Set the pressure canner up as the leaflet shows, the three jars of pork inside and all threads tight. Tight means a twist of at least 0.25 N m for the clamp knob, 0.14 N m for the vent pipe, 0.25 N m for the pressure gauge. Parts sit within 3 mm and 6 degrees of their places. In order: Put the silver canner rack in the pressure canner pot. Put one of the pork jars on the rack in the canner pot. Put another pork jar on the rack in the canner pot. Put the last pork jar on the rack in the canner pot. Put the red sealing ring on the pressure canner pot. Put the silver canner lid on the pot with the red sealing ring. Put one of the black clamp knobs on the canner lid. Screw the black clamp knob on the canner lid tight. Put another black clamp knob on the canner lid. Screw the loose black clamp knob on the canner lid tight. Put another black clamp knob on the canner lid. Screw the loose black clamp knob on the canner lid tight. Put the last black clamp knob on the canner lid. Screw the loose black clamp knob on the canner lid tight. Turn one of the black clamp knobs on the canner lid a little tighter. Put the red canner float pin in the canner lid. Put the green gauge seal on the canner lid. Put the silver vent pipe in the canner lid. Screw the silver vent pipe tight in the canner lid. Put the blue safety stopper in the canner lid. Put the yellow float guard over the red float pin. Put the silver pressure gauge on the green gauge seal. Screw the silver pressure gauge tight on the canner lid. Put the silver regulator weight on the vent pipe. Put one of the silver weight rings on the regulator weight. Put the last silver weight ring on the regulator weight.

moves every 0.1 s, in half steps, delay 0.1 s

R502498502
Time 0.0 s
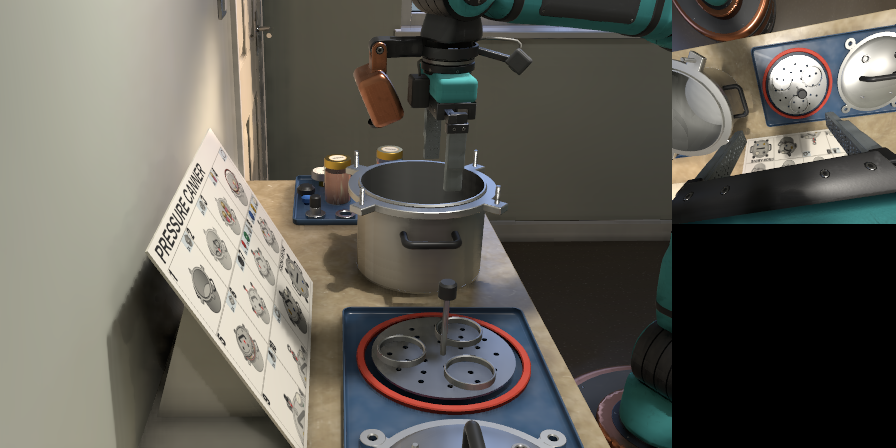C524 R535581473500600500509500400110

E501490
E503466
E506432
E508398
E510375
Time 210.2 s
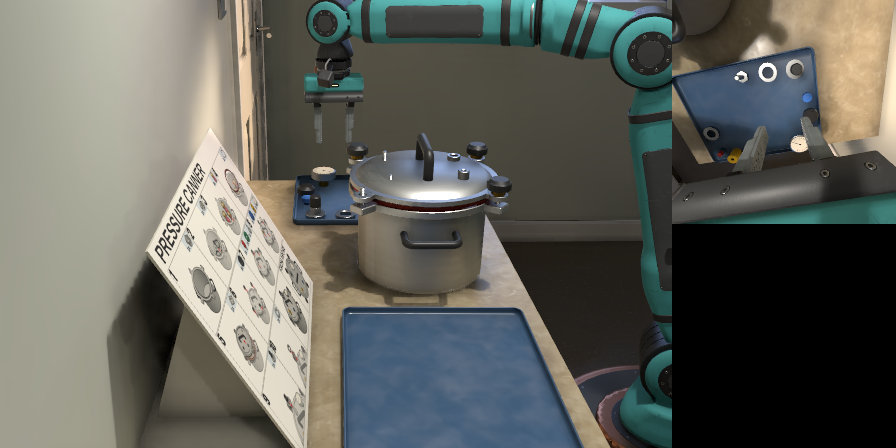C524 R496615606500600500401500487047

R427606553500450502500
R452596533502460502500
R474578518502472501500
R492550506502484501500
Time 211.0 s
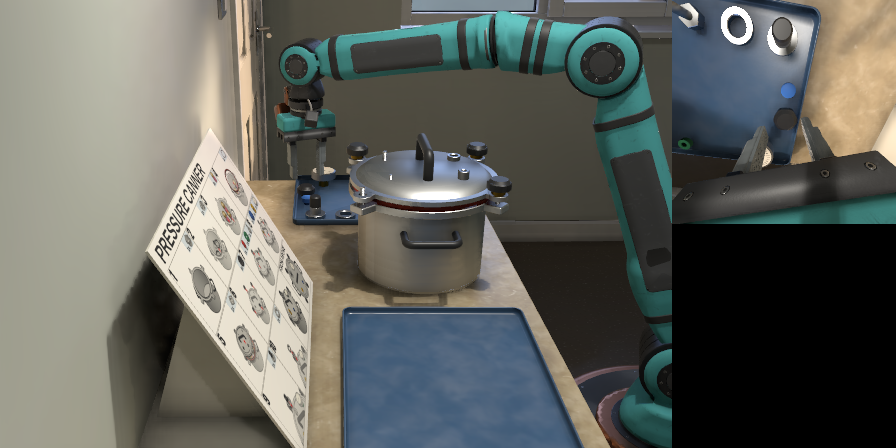C524 R487633613500600500408500462047

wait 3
R502496496
hold
hold
R501512498
R500530500
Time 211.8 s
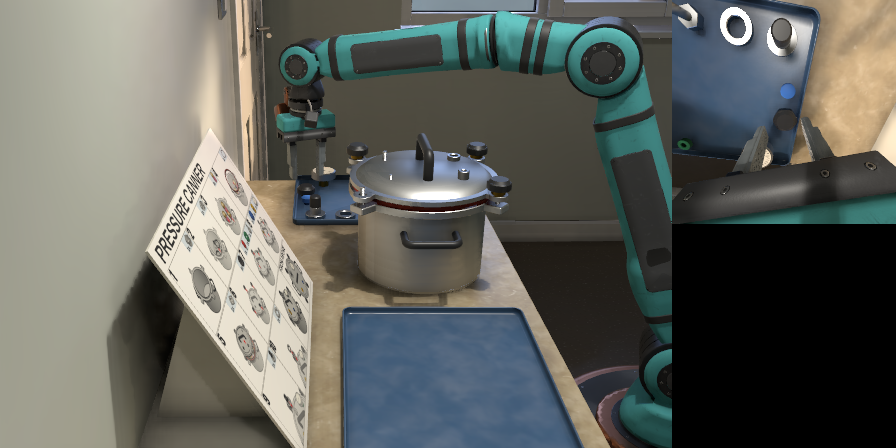C524 R487633612500600500408500462047

R500542500
R500544500
R501530498
hold
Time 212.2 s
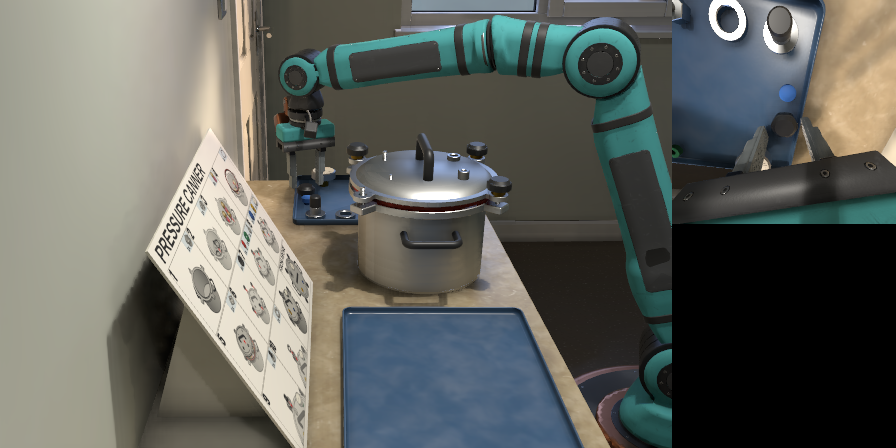C524 R486640613500600500408500462047

hold
R503500499
R503498499500500500460
R503498499500500500460
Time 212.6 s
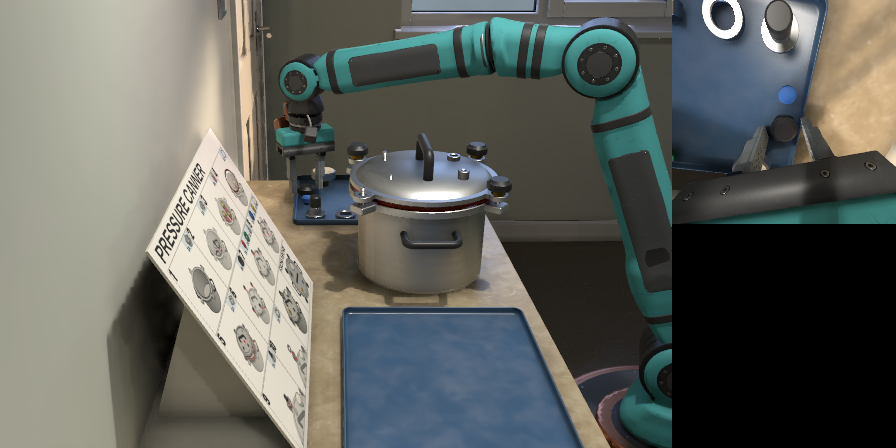C524 R486641613500600500408500462047

R503498499500500500460
R503498499500500500490
R503494499500500500490
R503476499500500500490
R501456498
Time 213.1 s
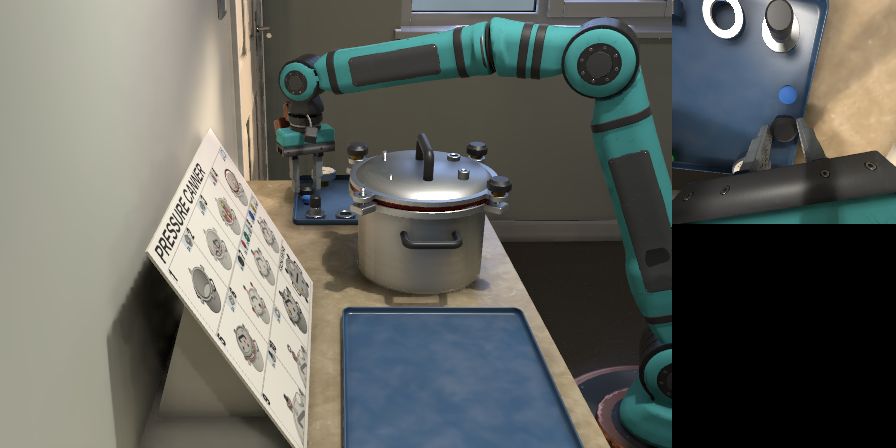C524 R486640613500600500408500462036

R501428498
R501412498
R501414498
R501424498
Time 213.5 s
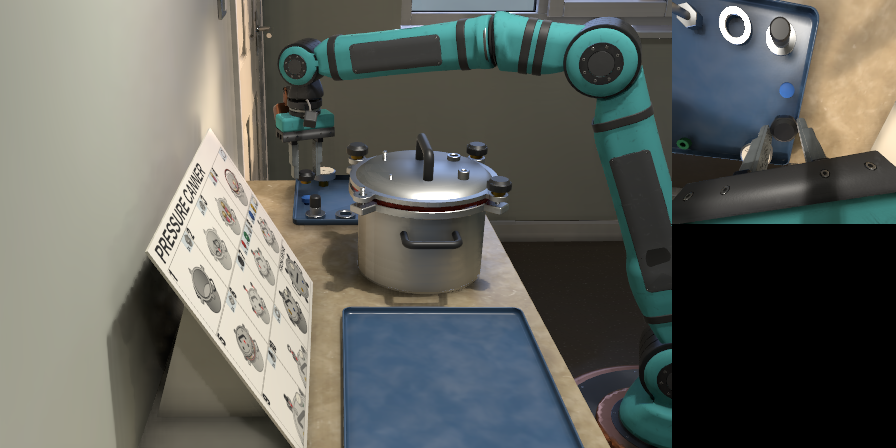C524 R486630613500600500408500462036

R501448498
hold
hold
hold
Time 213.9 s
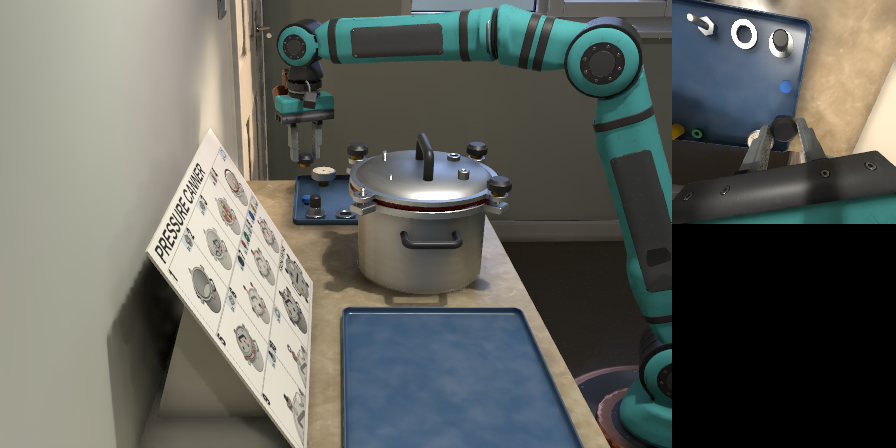C524 R486624613500600500408500462036

hold
R507482477500490500500
R512466455500478500500
R520448426502464501500
R527436407501456503500
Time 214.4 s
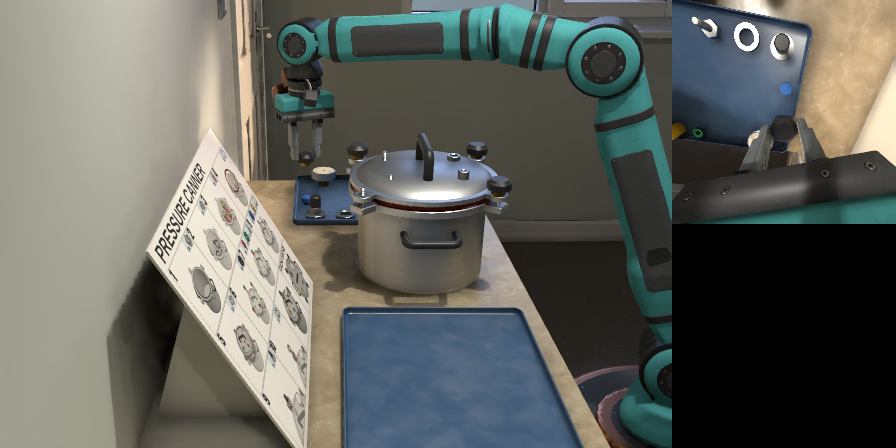C524 R487621610500600500410500457036

R530432397499450502500
R533430394499448502500
R531428393498446499500
R530426394500446500500
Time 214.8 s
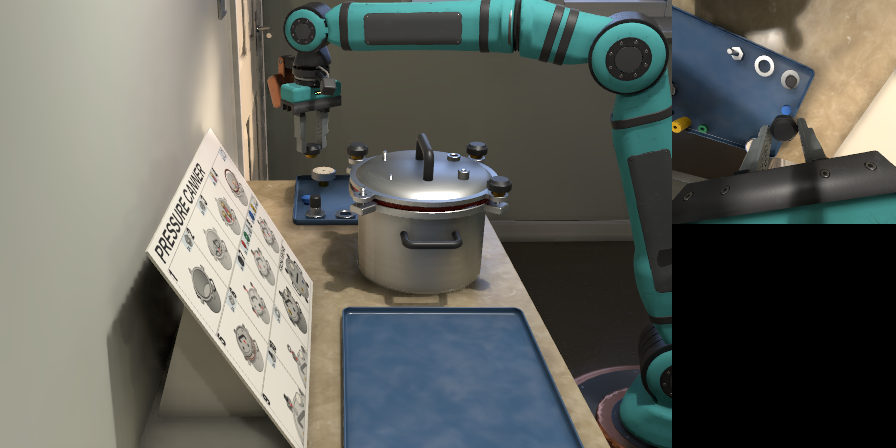C524 R491612595499600500424500435036

R529426394500446500500
R528426393500446500500
R529426390500446500500
R528426389499446498500
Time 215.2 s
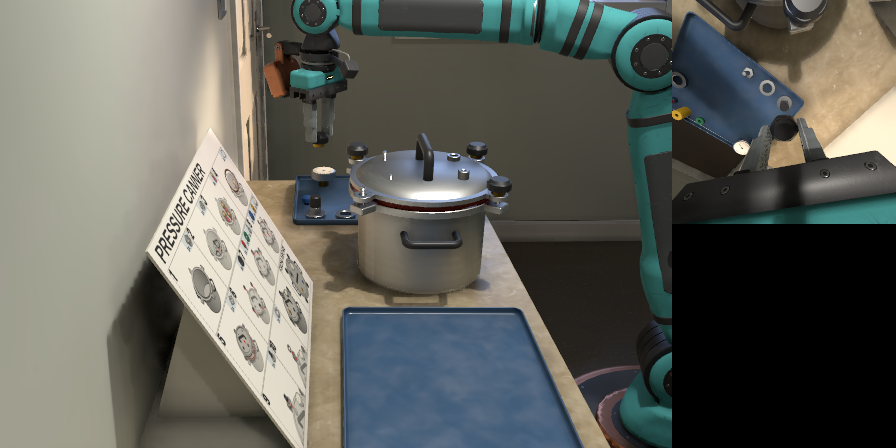C524 R495601579499600501445500417036

R530426388499446498500
R533428390497446499500
R534430392498446501500
R535434390498446501500
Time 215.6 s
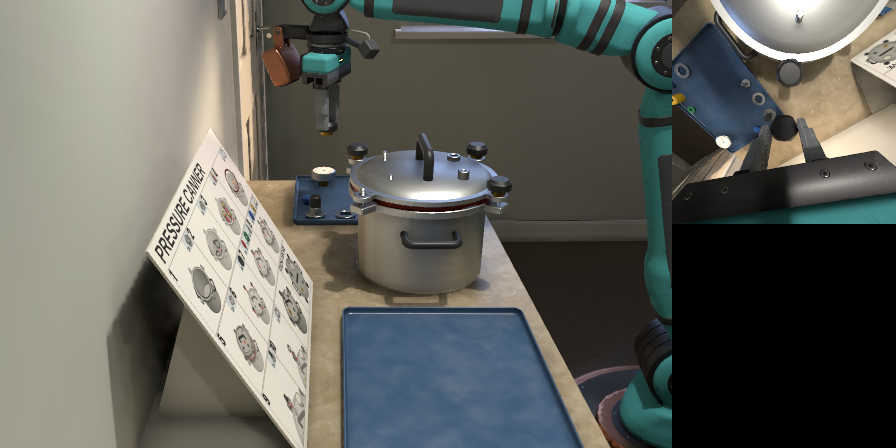C524 R499591563500600500470500405036

R533434387500446500500
R532436383500446500500
R529440383500446500500
R529446384498446500500
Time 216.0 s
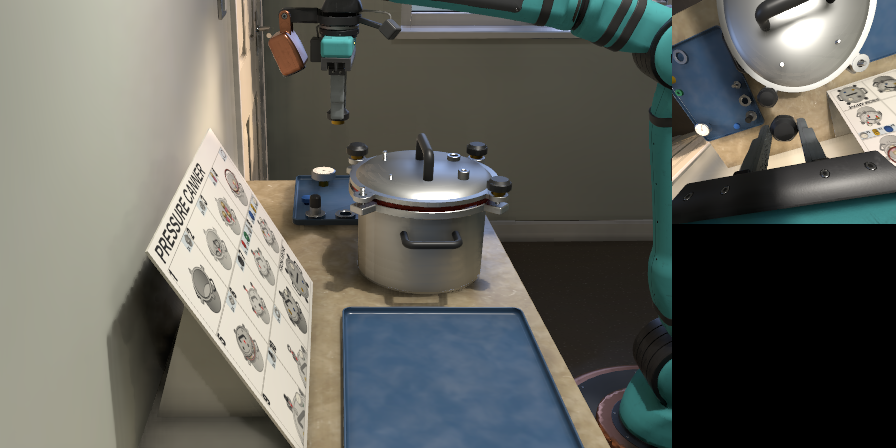C524 R503581546500600501498501400036

R532454382498446500500
R534464380498448500500
R535486380500448500500
R533510384500448500500
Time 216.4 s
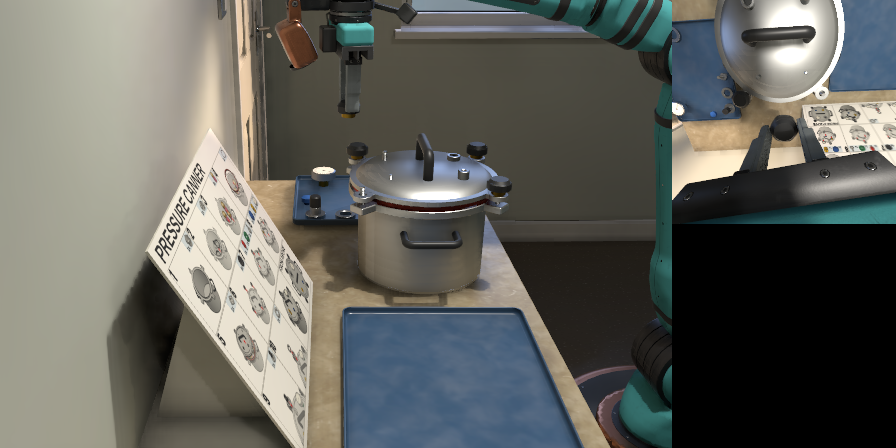C524 R508575529499600500526500403036

R527546404500448500500
R520576429498450499500
R513584457498460499500
R508576477498470499500
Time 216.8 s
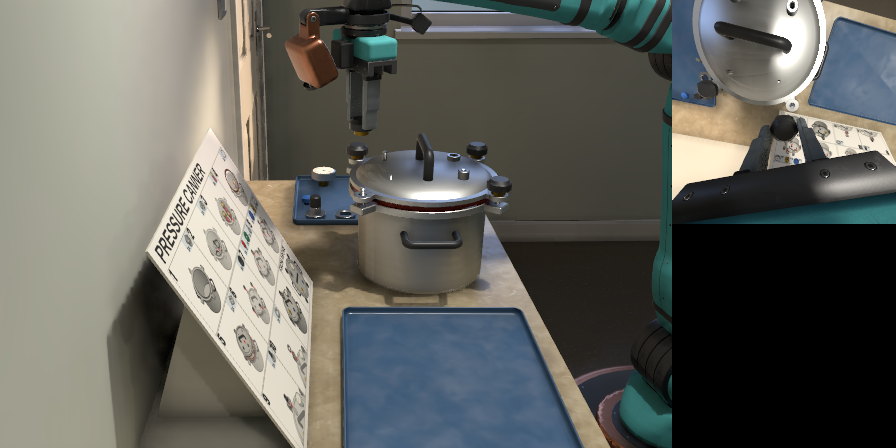C524 R511581514500600501550501414036

R505550491
hold
hold
hold
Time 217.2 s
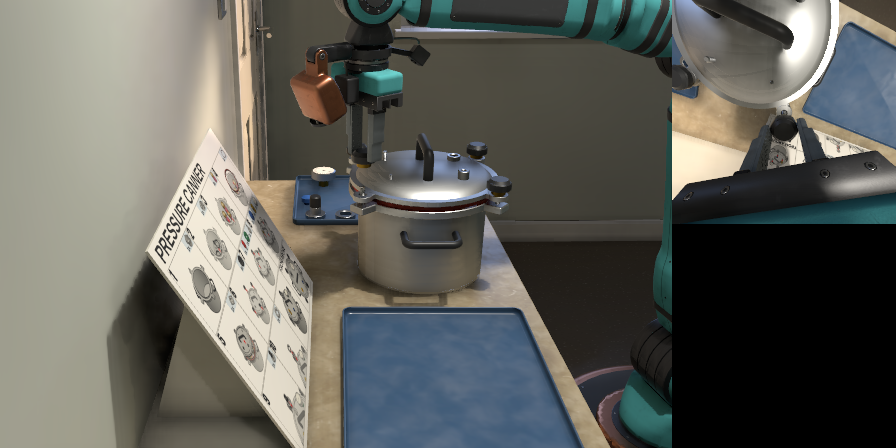C524 R512589512500600500559500419036

hold
hold
hold
R502498501
R500498503
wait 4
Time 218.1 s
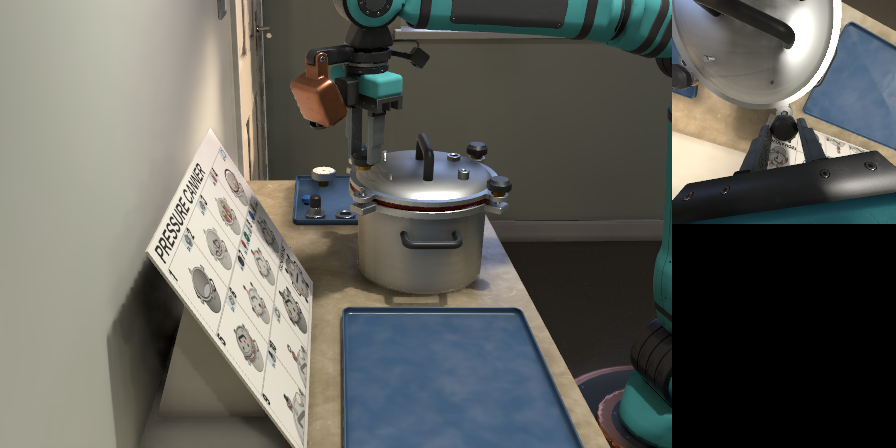C524 R512590512500600500559500419036

R502514501
R502530501
R502540501
R502540501
R502532501
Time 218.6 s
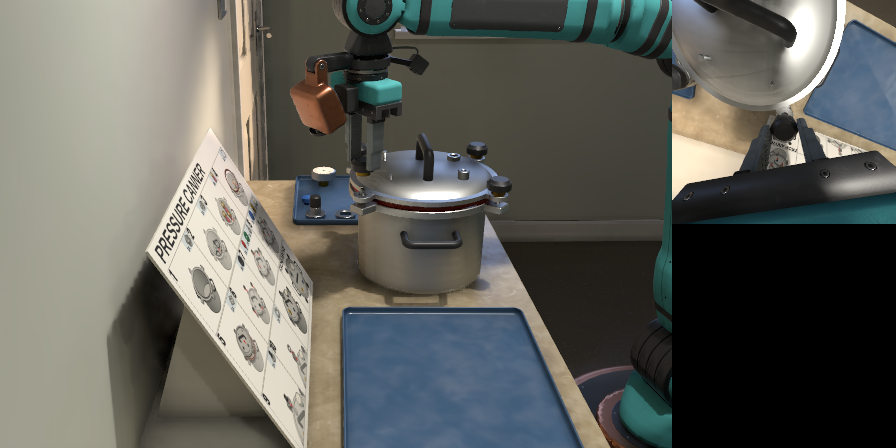C524 R512594513500600500559500419036

R502526501
R502520501
R503516500
hold
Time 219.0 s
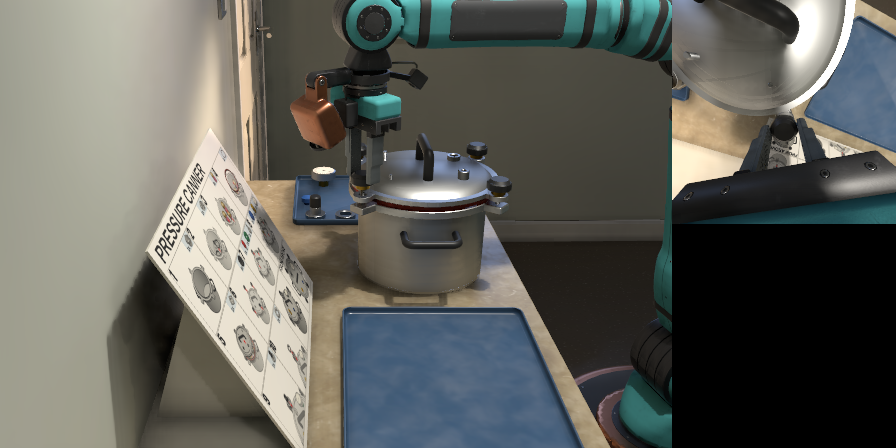C524 R512598512500600500559500419036

R503506502500508500500
R503502502500546500500
R504502501500590500500
R504502501500630500500
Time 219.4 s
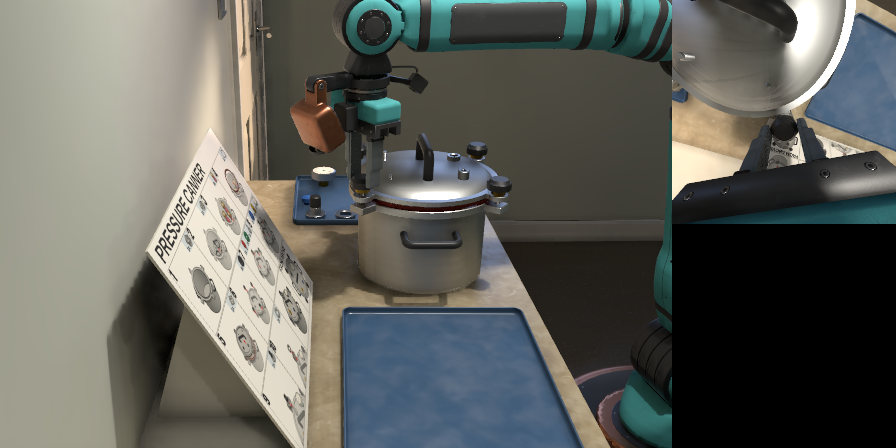C524 R512599512500600500551500414036

R503502499500650500500
R502502501500658500500
R502502500500660500500
R502502502500660500500
